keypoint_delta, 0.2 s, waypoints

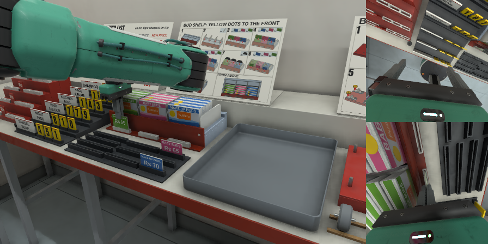R -247 338 928, -1 100 0, -53 -1 -85, 2. L -585 124 996, 0 100 0, 95 0 -33, 110. Base. Camera 1226, -2 38 93, 100 5 0

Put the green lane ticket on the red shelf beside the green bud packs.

R500511500498501496503501504 L501500500499500500499500500 B500500500
